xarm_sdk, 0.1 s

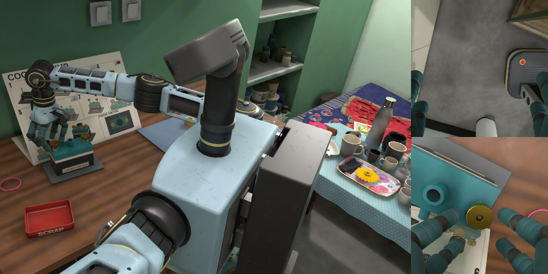R 628 -113 114, 0 0 -100, 2 100 0, 36, tips 18 -26 131, 19 26 131, -19 26 131, -19 -26 131. L 337 472 221, 0 0 -100, 0 -100 0, 112, tips 19 66 131, 19 -66 131, -19 -66 131, -19 66 131. Base. Camera -160 576 811, 32 -78 -55, -89 -44 11
right.set_servo_cartesian([627.7, -112.7, 114.3, -179.8, 0.2, 178.7])
right.set_gripper_position(278)
right.move_thumb(18.4, -26.3, 131.0)
right.move_index(18.6, 26.4, 131.3)
right.move_middle(-18.6, 26.0, 130.7)
right.move_ring(-18.6, -25.6, 130.7)
left.set_servo_cartesian([337.4, 471.6, 220.8, 179.9, 0.1, -0.1])
left.set_gripper_position(850)
left.move_thumb(18.6, 66.1, 131.0)
left.move_index(18.6, -66.1, 131.0)
left.move_middle(-18.6, -66.1, 131.0)
left.move_ring(-18.6, 66.1, 131.0)
base.move(0.0, 0.0, 0.0)

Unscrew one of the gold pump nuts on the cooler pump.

right.set_servo_cartesian([625.9, -120.9, 113.7, -179.7, 0.2, 152.2])
right.set_gripper_position(276)
right.move_thumb(18.4, -26.7, 130.9)
right.move_index(18.6, 26.3, 131.3)
right.move_middle(-18.6, 25.8, 130.5)
right.move_ring(-18.6, -24.9, 130.5)
left.set_servo_cartesian([337.4, 471.9, 220.6, 179.9, 0.1, -0.1])
base.move(0.1, 0.0, 0.0)
